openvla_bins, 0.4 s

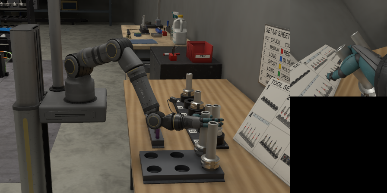R 252 83 1275, 96 -7 28, 29 18 -94, 67, tips 13 -1 104, 20 79 105, 6 79 105. Base. Camera 616, 2 -95 -30

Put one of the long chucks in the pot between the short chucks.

129 128 128 128 128 128 189 129 134 128 127 123 128 127 123 128 128 128 128
